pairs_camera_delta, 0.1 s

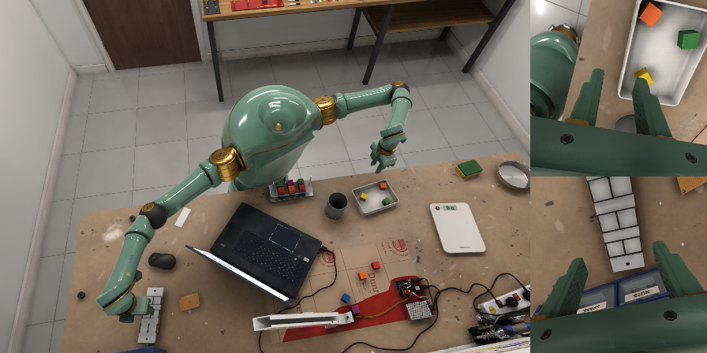R -408 440 1064, 0 53 85, 100 -1 0, 68. L 458 -39 1350, 0 53 85, 29 81 -50, 31. Base. Camera 2036, 0 -53 -85

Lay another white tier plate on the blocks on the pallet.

R: position x=+4 y=+6 z=+6 grip=+10 | L: position x=+0 y=+0 z=+0 | base forward=+0 left=+0 turn_left=+0.0
